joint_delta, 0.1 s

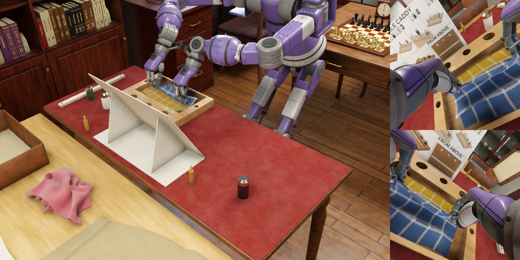R joints 115 62 -98 106 -127 54 -122, 572 -265 55, 0 0 -100, 100 0 0, 0, tips 16 42 123, 23 55 124, 6 55 124, -10 44 55. L joints 109 6 -89 83 42 -80 80, 581 -92 55, -1 0 -100, -100 1 1, 0, tips 14 -40 126, 24 -50 126, 6 -53 126, -10 -43 56. Torso joints 370. Base. Camera 1540 994 935, -55 -59 -59, -70 71 -5

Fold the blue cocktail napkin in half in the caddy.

R512512507523511520498500t500503499i500498499m500499500r500500500 L509505510529508474507500t502483495i498507498m500506497r500501501 B500500500
